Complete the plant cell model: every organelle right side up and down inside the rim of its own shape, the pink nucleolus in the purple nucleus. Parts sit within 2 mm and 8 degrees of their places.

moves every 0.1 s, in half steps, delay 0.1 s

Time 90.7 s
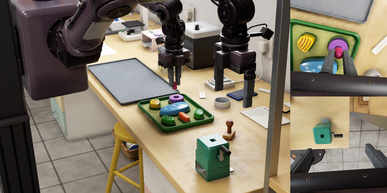C523 R549616517500600500543500410110e480542488 L519662650500600500587500549017e460568687

L499520499
L499510501
hold
hold
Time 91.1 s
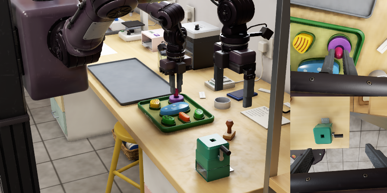C523 R549615517500600500544500410110e480542488 L520666649500600500588500548017e461569686

hold
hold
hold
L496498504
hold
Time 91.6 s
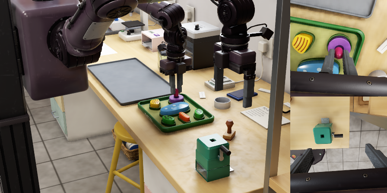C523 R549616517500600500543500410110e480542488 L520666649500600500588500548017e461569686

hold
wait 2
L499500501
L499504501
L499506501
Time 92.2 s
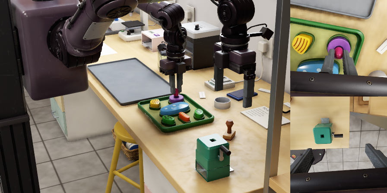C523 R549616517500600500543500410110e480542488 L520667650500600500588500548017e461569686

L497506500
L497506500
L499506501
L499506501
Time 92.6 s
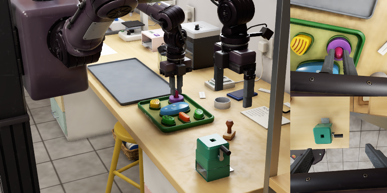C523 R549616517500600500543500410110e480542488 L520668650500600500588500548017e461570686

L497506500
L497506500
L497506500
L499504501
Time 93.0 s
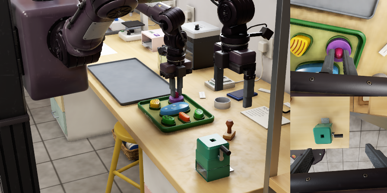C523 R549616517500600500543500410110e480542488 L520670649500600500588500548017e462571686

L499502501
hold
hold
L496500501499500499515
L496500501499500499510
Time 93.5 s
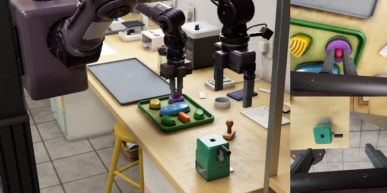C523 R549616517500600500543500410110e481542488 L520670650500600500588500548017e462572686

hold
hold
hold
hold
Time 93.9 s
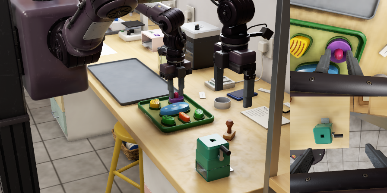C523 R549616517500600500543500410110e480542488 L520670650500600500588500548027e461572687

L497496500
L497488500
L499476501
L497464500
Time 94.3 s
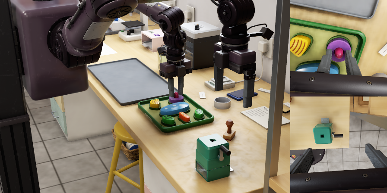C523 R549616517500600500543500410110e480542488 L520667650501600500588500548027e461570687

L494452497500500500540
L492438497500500500540e490466498
L485432495500500500540e486452494
L475434490500500500540e482444492
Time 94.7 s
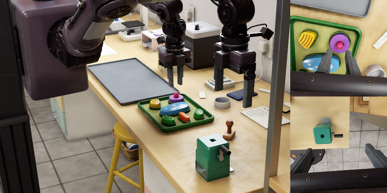C523 R549616517500600500543500410110e480542488 L518653648501600500588499548027e458562687

L469438487500500500540e479446492
L465442483500500500540e478448490
L465450483500500500540e480460493
L471458486500500500540
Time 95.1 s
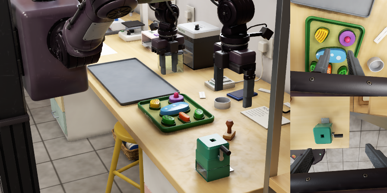C523 R549615517500600500543500410110e480542488 L511641645501600500588499548056e452551686

L479468492499500501540
L486480496499500501540e495484494
L492490497500500500532e498486491
hold
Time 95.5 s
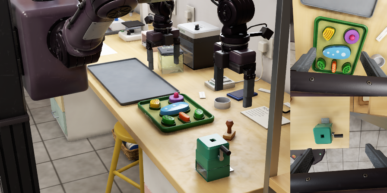C523 R549616517500600500543500410110e481542488 L509638643501600500588499548110e450547686

hold
hold
hold
hold
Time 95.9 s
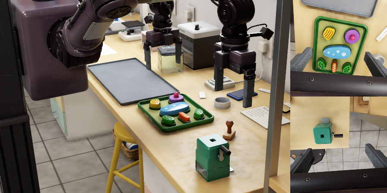C523 R549616517500600500543500410110e481542488 L509638643501600500588499548110e450547686

hold
hold
hold
hold
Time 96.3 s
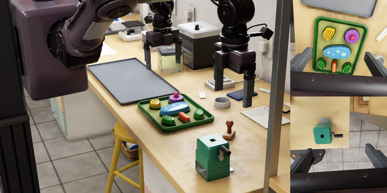C523 R549616517500600500543500410110e480542488 L509638643501600500588499548110e450547686

done
